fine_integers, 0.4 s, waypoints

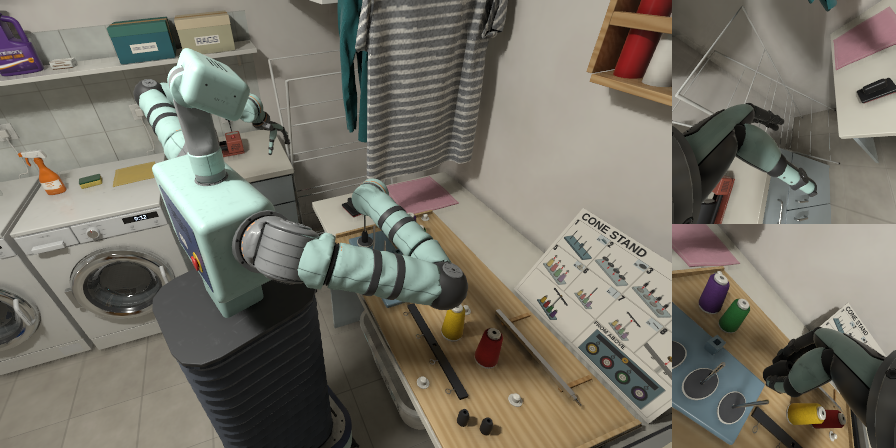R 415 -162 203, 0 0 -100, 95 -32 1, 16, tips 13 23 104, 20 51 106, 6 52 105. L 382 442 290, 0 0 -100, -94 -34 0, 81, tips 13 10 103, 18 -89 104, 3 -90 105. Base. Camera -172 -702 861, 45 66 -60, 80 -60 -6
41536,-16158,20268,25466,18295,27,1567,1343,2310,10441,2020,5089,10558,575,5185,10515,38206,44220,29006,25750,-17974,-24,8060,1270,1037,10330,1783,-8903,10426,340,-8953,10525,0,0,0

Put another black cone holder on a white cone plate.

41319,-9978,19468,25490,18329,52,76,1404,3147,10253,1970,4769,10445,543,4799,10380,38216,44308,28966,25739,-17974,-4,8060,1268,1029,10332,1784,-8900,10427,340,-8949,10526,0,2,-1
